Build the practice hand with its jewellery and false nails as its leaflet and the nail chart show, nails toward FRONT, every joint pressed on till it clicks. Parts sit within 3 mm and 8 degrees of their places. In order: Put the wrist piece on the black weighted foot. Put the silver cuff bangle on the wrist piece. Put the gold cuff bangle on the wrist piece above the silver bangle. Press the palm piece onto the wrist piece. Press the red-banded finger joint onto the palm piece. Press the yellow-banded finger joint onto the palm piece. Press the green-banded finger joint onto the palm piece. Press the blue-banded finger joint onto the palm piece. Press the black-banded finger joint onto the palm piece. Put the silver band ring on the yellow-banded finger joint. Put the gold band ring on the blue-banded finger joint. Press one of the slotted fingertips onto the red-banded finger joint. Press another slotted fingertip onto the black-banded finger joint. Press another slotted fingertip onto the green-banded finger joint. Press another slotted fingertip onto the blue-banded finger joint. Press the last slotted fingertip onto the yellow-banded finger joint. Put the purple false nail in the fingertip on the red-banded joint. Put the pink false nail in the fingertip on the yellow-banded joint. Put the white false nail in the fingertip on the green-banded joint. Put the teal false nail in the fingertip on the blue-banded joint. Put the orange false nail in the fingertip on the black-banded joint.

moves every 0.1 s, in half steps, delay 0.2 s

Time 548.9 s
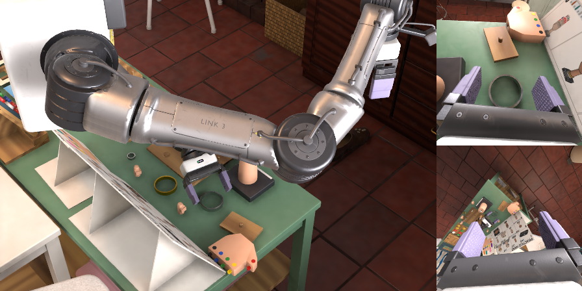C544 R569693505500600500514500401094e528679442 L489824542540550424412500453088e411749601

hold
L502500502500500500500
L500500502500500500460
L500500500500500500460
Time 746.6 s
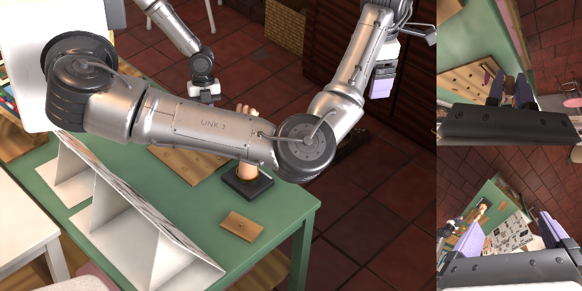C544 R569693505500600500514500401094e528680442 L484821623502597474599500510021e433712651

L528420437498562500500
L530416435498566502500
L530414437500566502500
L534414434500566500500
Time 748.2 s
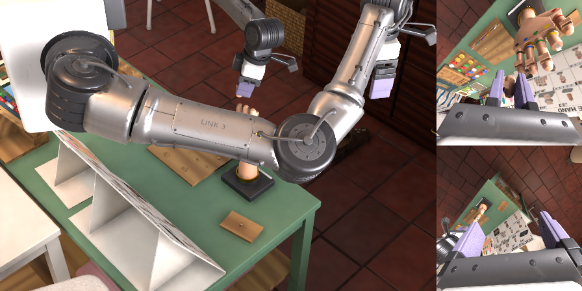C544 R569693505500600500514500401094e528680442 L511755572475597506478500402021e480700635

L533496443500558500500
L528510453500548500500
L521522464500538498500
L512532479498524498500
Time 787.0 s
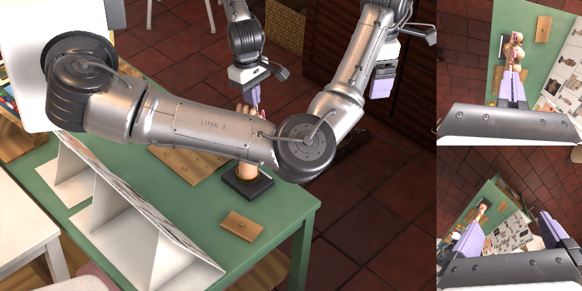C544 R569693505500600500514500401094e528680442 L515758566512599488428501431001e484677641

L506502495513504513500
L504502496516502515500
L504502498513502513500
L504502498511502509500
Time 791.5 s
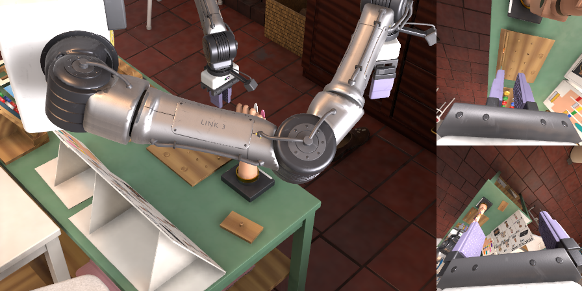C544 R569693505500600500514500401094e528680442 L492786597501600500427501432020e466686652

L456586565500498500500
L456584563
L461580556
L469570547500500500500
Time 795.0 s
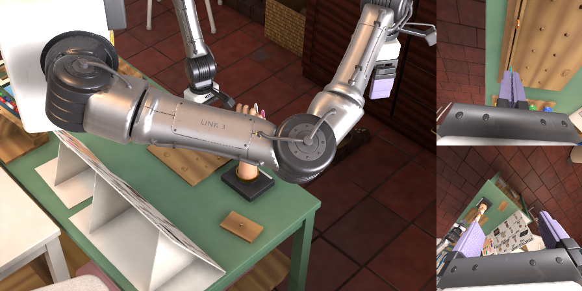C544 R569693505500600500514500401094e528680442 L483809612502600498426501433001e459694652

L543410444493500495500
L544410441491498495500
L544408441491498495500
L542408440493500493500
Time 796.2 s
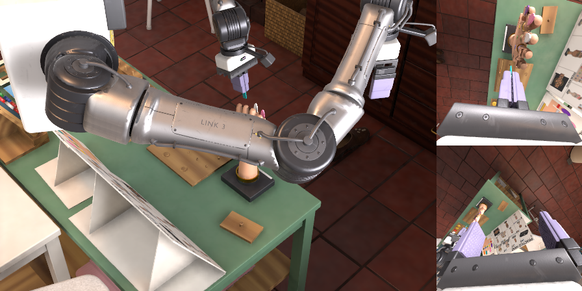C544 R569693505500600500514500401094e528680442 L510756574517597483427501431001e475676649

L496514496
hold
L500500500
hold
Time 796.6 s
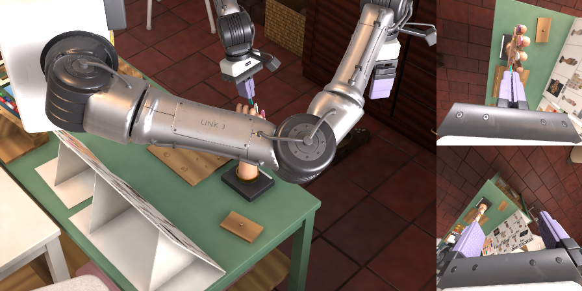C544 R569693505500600500514500401094e528680442 L511757571518597482427501431001e476677647

hold
L500502496
L497504494500502502500e509496493
L497504494
L500504498
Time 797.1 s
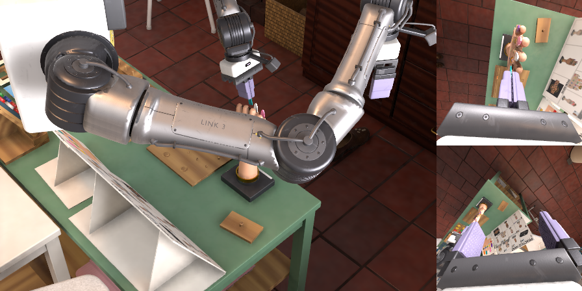C544 R569693505500600500514500401094e528680442 L511758570518597482427501432001e477677647

L500504498
L500504498
L500504500
hold
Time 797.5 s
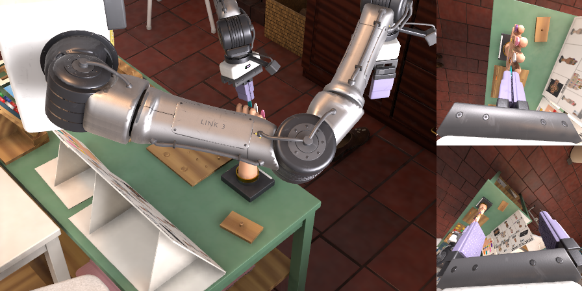C544 R569693505500600500514500401094e528680442 L511758570517597482427500432001e478677646

L498504500
hold
L500500500
hold
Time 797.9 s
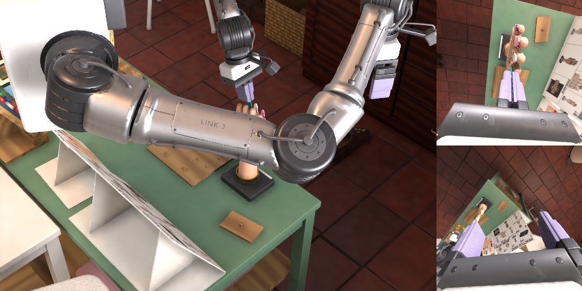C544 R569693505500600500514500401094e528680442 L511759570517597482427500432001e478678646

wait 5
L500500498
L498500496
hold
L496500496
hold
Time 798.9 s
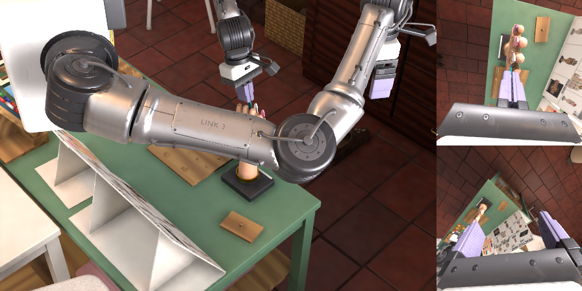C544 R569693505500600500514500401094e528680442 L511759569517597482427500432001e478678646

L498502500
L498504502
L498504504
L498502502502500504500
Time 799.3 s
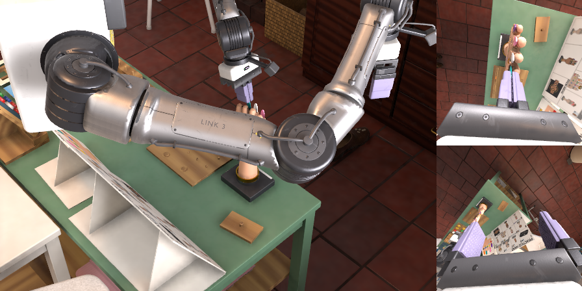C544 R569693505500600500514500401094e528680442 L510759569517597482427500432001e478678646

L500502502507500507500
L502502498511500509500
L504502498515500513500
L504502496518500516500
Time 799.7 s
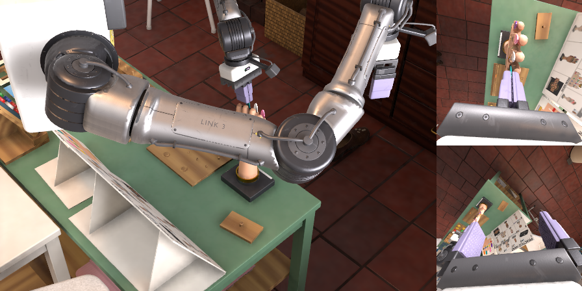C544 R569693505500600500514500401094e528680442 L510760570513598486427500432001e480678644

L504504496517502514500
L504504498515500513500
L502502498511500509500
L502502498507500505500
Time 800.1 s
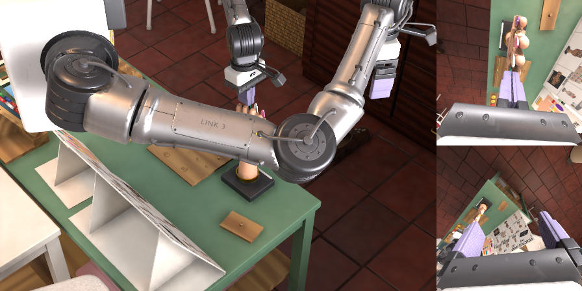C544 R569693505500600500514500401094e528680442 L511760569503600498427501432001e487676638

hold
hold
L500502500500500500514
L500502500498500500509
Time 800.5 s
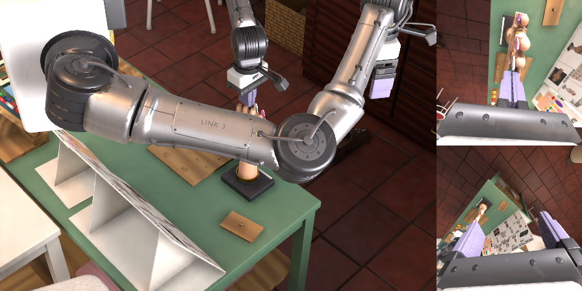C544 R569693505500600500514500401094e528680442 L511760569500600501426501432001e489676636

hold
L500500500500500500500
hold
L500500500
hold
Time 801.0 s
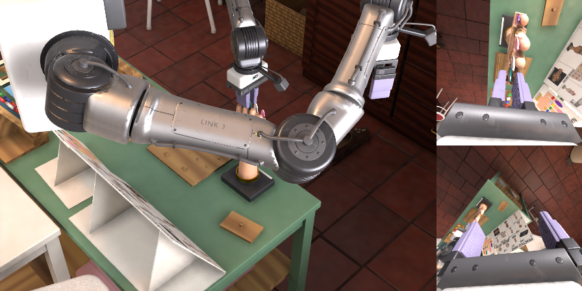C544 R569693505500600500514500401094e528680442 L511760569500600501426501432009e489676636

hold
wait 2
L498478502500500500510
L495460509
L485474528
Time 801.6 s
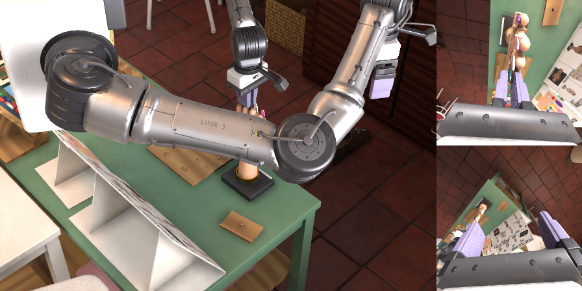C544 R569693505500600500514500401094e528680442 L511759569500600501426501432010e488675637

L475508549
L466550560500498500500
L464582564
L466602558
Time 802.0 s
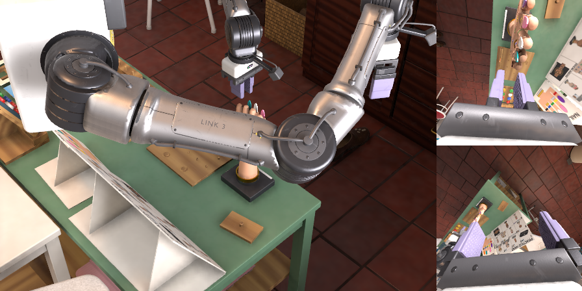C544 R569693505500600500514500401094e528680442 L506760578500600501427501432020e481675644

L469610553
L473612549498498500500
L473612549
L473612549
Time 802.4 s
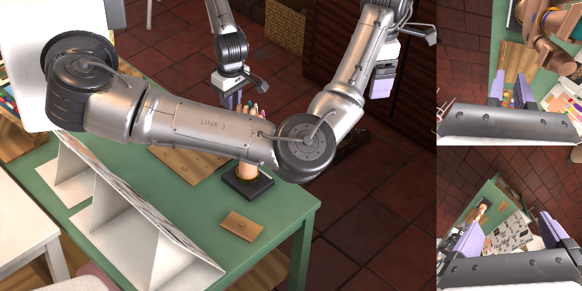C544 R569693505500600500514500401094e528680442 L500783589500600500427500431020e474685647

L474610547
L476604543
L478594538
L484570522
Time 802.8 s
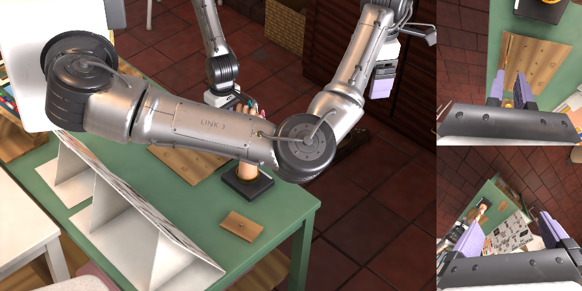C544 R569693505500600500514500401094e528680442 L494806599500600500428500431020e470697645

L493548509
L500524502
hold
hold
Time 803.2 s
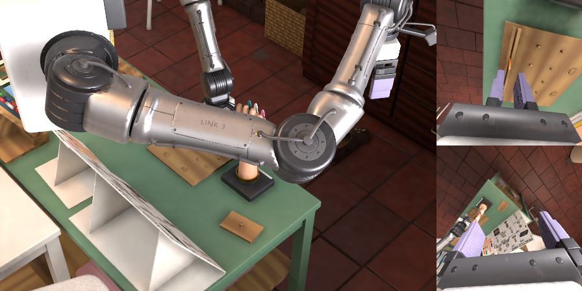C544 R569693505500600500514500401094e528680442 L492818602500600500428500431020e469703641

hold
L502512498500502500500
L504522498500504500500
L502526498
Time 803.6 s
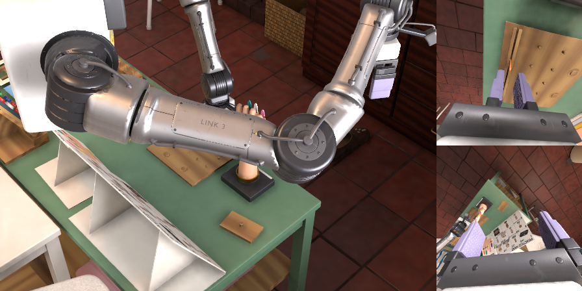C544 R569693505500600500514500401094e528680442 L492818602500600500427500431020e470704641

L500520500
L500512502
hold
hold
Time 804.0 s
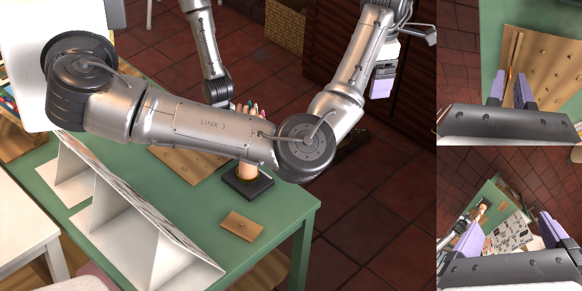C544 R569693505500600500514500401094e528680442 L492823602500600500426500432020e470707638

L500500500500500500480
hold
hold
hold
hold
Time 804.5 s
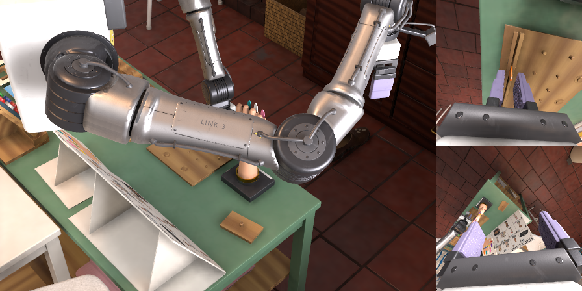C544 R569693505500600500514500401094e528680442 L492823602500600500426500432010e470707638

hold
hold
hold
L500486500
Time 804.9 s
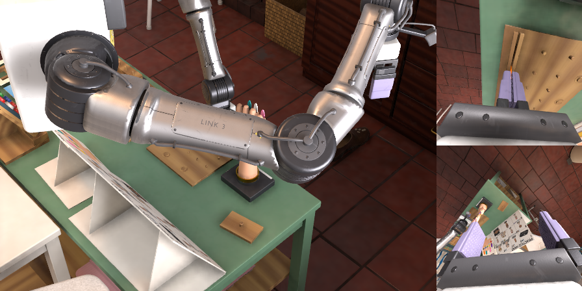C544 R569693505500600500514500401094e528680442 L492823602500600500426500432001e470707638

L500470500
L505452493500500498500
L511438485498500496500
L517418470493500495500
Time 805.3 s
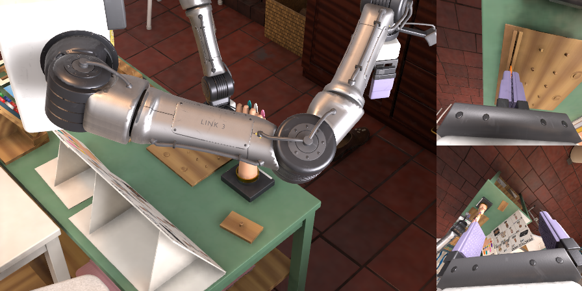C544 R569693505500600500514500401094e528680442 L493817602501600500426500432001e470703641

L522402462491500493500
L526390457491500491500
L528388455491500491500
L530386453489500493500
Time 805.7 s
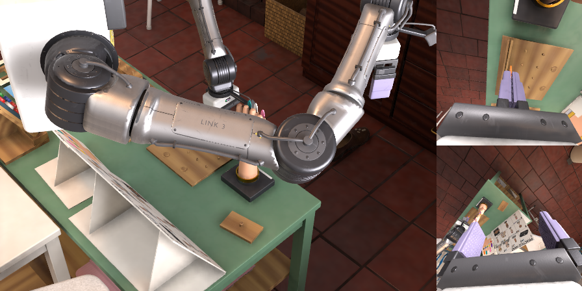C544 R569693505500600500514500401094e528680442 L497797594506600495426501432001e469693647

L529386451489498493500
L530386453491498491500
L528390455491500491500e511448507
L528402453489500493500e514458501
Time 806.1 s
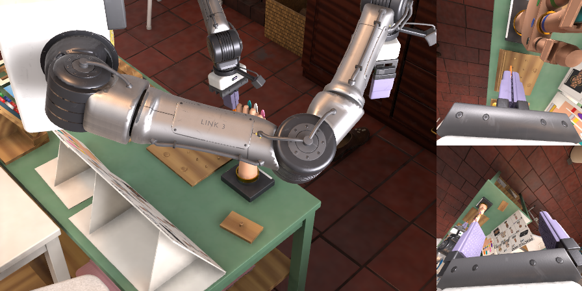C544 R569693505500600500514500401094e528680442 L503773584513598488427501432001e469682651

L526426455491500493500e516472496
L515468466493500495500
L504504481
L497516492
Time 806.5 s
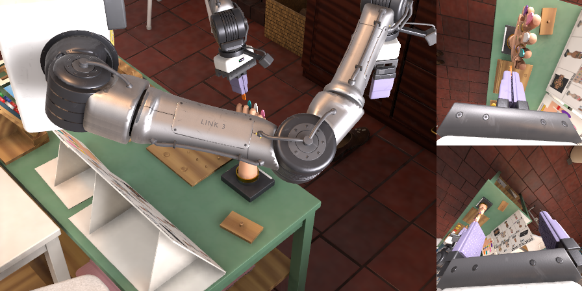C544 R569693505500600500514500401094e528680442 L508757576518597482427501432001e472676651

hold
hold
hold
L498502500
L496504498498498502500
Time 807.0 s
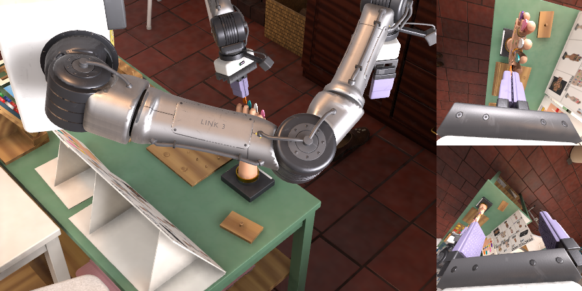C544 R569693505500600500514500401094e528680442 L508759575518597482427501432001e472677650

L494506499498496502500
L496506498
L498504498
L500504500
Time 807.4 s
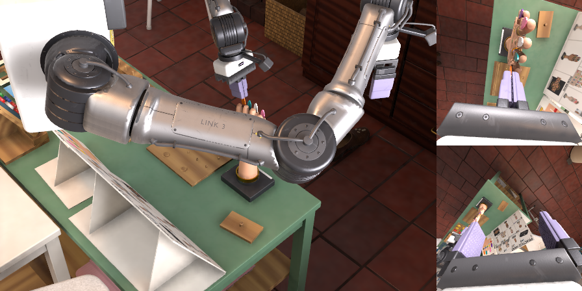C544 R569693505500600500514500401094e528680442 L507760574518597481428500430001e472678650

L500504500
L498504500
L500504500
L500504500
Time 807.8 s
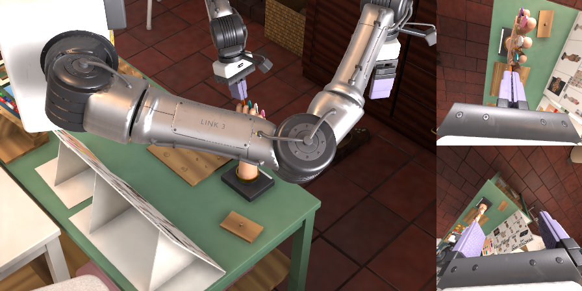C544 R569693505500600500514500401094e528680442 L507761574518597481428500430001e472678650

L500500500
hold
hold
hold
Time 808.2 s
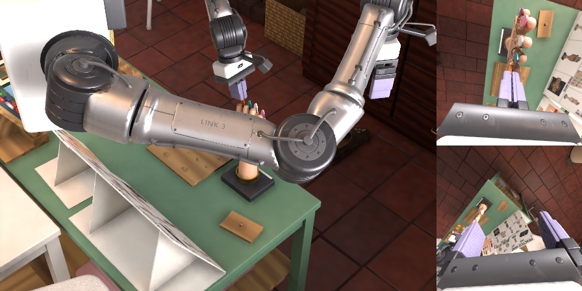C544 R569693505500600500514500401094e528680442 L507761574518597481428500430001e472679650

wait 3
L498500498
L496500496
L496500496
L498500496
L498502498
L498504500
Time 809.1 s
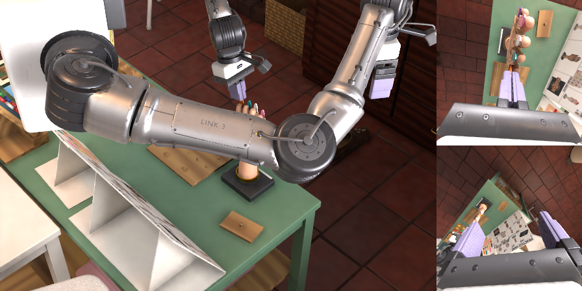C544 R569693505500600500514500401094e528680442 L506761574518597482428500430001e472679650

L496504502
L498502504502500502500
L500502502507502505500
L502504500511502511500
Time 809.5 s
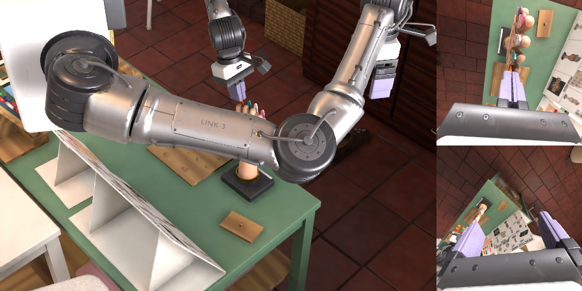C544 R569693505500600500514500401094e528680442 L506762574518597482428500430001e472679650

L504504498516502515500
L504504496517502514500
L504502496517502514500
L504502496515500513500
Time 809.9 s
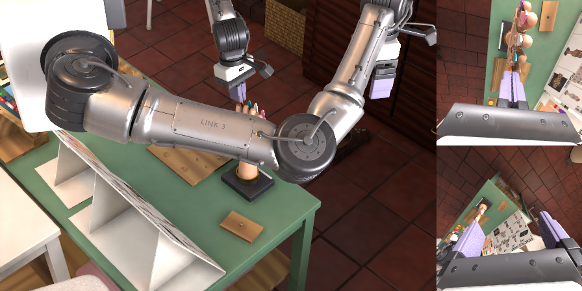C544 R569693505500600500514500401094e528680442 L506762574509599490427500431001e479678645

L504502498511500511500
L502502500507500507500
hold
L498502500
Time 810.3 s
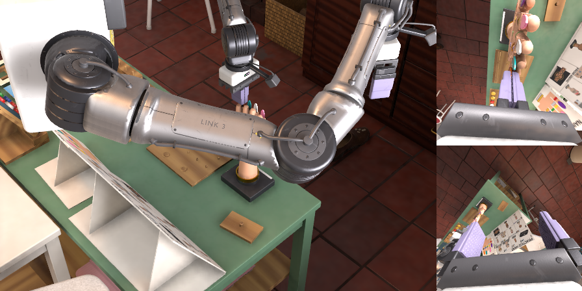C544 R569693505500600500514500401094e528680442 L507763573501600500427500432001e484677641

hold
hold
L498502500500500500514
L498502500500500500509
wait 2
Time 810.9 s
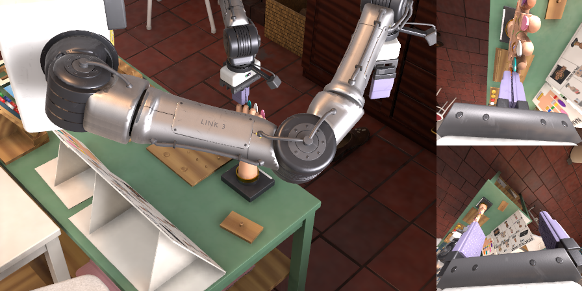C544 R569693505500600500514500401094e528680442 L507763573500600500427500432001e484677641

hold
hold
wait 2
L502478500
L502456500
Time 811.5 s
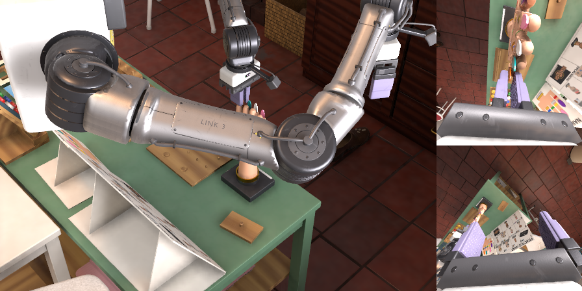C544 R569693505500600500514500401094e528680442 L507763573500600500427500432010e484677641

L502444500
L504444498500500500540
L515444490500500500540
L530450481500500500540
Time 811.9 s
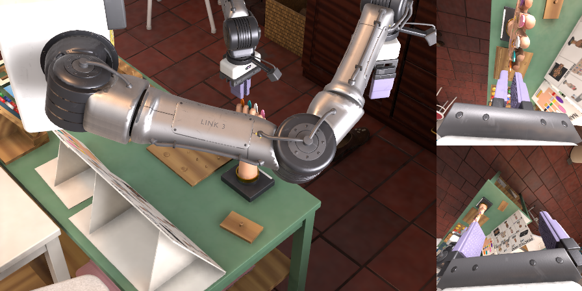C544 R569693505500600500514500401094e528680442 L507754573500600500427500432010e483672643

L549460469500500500540
L563468462500500500540
L569470461500500500540
L567472461500500500540
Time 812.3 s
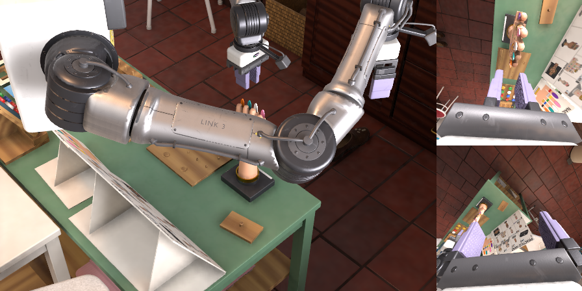C544 R569693505500600500514500401094e528680442 L515744569501600500427501432033e489667638

L557476466500500500540
L544482474500500500540
L523490488500500500536
hold
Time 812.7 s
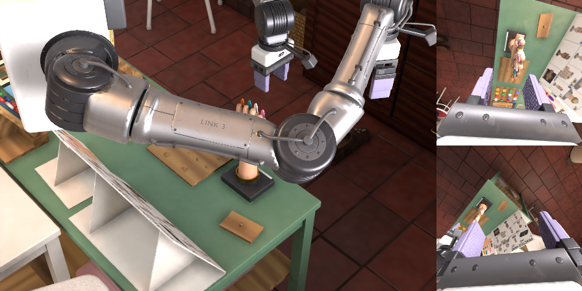C544 R569693505500600500514500401094e528680442 L528739561500600500427500432063e496665630

hold
hold
hold
hold
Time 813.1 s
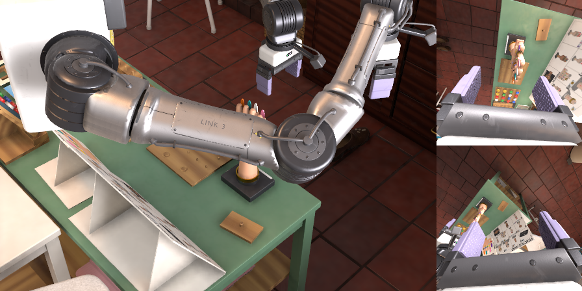C544 R569693505500600500514500401094e528680442 L530738560500600500427500432094e496665629

hold
hold
hold
hold
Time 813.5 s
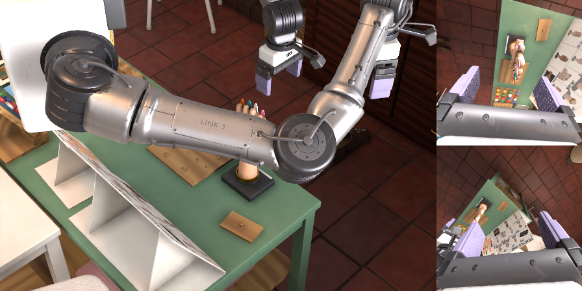C544 R569693505500600500514500401094e528680442 L530738560500600500427500432094e496665629

hold
hold
hold
hold
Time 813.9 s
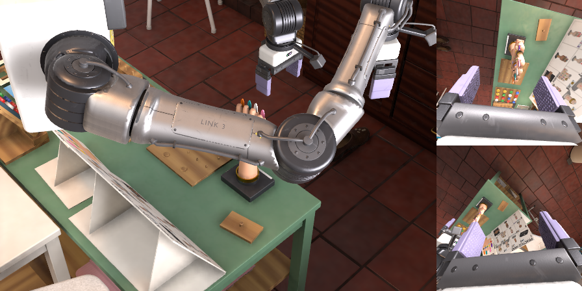C544 R569693505500600500514500401094e528680442 L530738560500600500427500432094e496665629

done
